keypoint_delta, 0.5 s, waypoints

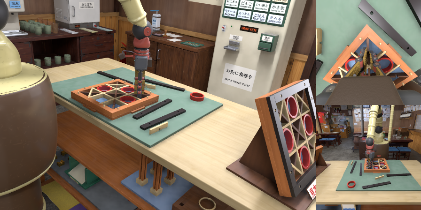R -45 457 1094, 1 100 0, 8 0 -100, 7. Base. Camera 507, 4 42 91, 100 -8 0

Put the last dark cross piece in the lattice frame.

R501501501498501509500501489
